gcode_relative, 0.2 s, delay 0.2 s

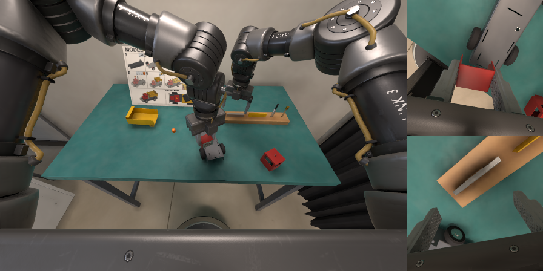R 639 -150 97, 0 0 -100, -44 -90 0, 101. L 413 -7 147, 0 -1 -100, 45 -89 1, 42. Base. Head 0 52. Camera 126 0 534, 62 0 -79, 0 -100 0

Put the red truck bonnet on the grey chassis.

T1 G91 G1 X4.9 Y-3.8 Z-2.9 A-0.4 B0.2 C5.6 S100.7
T2 G91 G1 X-0.7 Y-7.6 Z-13.3 A0.0 B-0.1 C-2.4 S32.8
